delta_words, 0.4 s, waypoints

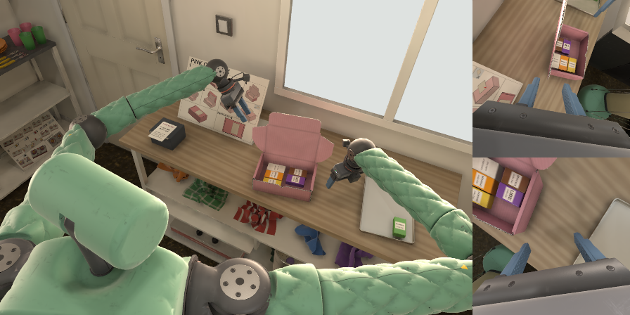R 373 1015 886, -10 97 24, 93 1 36, 86. L 27 894 1129, 52 83 -21, -29 -7 -96, 45. Base. Camera 1136, -1 71 71, 100 1 0

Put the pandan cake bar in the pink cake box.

R right 111 down 6 near 66 ccw 25 open 4 L right 1 tipaway 0 B500500500
